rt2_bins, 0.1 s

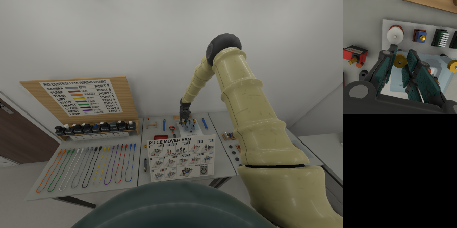R 798 -175 71, 0 0 -100, -8 -100 0, 22. Base. Head -5 45. Camera 131 -7 852, 70 -6 -71, -9 -100 0

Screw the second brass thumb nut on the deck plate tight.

0 128 128 128 128 128 128 219 128 128 128 128 128
